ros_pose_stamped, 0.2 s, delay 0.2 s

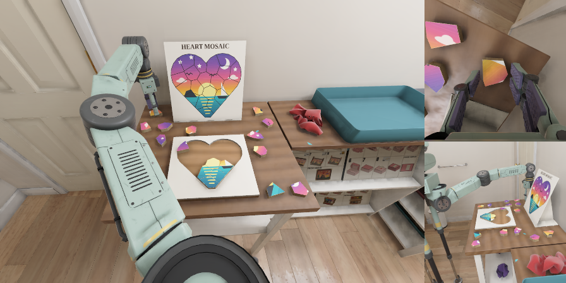R 885 195 886, -1 0 -100, 93 37 -1, 52. Base. Head -5 46. Camera 236 -7 1317, 69 -6 -72, -9 -100 0
pose: {position: {x: 0.8854, y: 0.1954, z: 0.8858}, orientation: {x: -0.560, y: -0.829, z: 0.002, w: 0.002}}
gripper: {position: 0.0518}
base: {forward: 0.0000, left: 0.0000, turn_left: 0.000}
head: {pan: -0.091, tilt: 0.800}

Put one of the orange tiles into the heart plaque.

pose: {position: {x: 0.8858, y: 0.1948, z: 0.8772}, orientation: {x: -0.560, y: -0.828, z: 0.001, w: 0.001}}
head: {pan: -0.093, tilt: 0.800}
